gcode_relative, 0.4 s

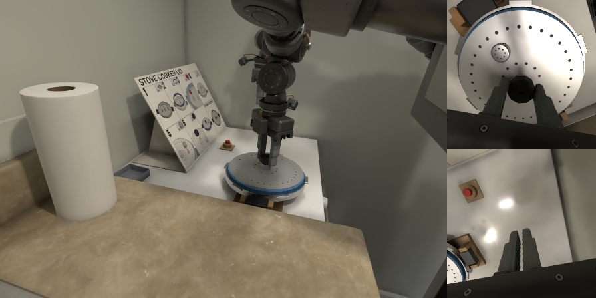R 579 -257 161, 0 0 -100, 0 -100 0, 6. L 469 49 91, -1 0 -100, -79 61 1, 37. Base. Camera 360 645 391, 33 -84 -43, -92 -38 4

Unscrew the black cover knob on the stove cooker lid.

T1 G91 G1 X0.0 Y0.0 Z0.0 A0.0 B0.0 C0.0 S8.0
T2 G91 G1 X-0.1 Y0.1 Z0.3 A0.1 B-0.1 C34.5 S31.2
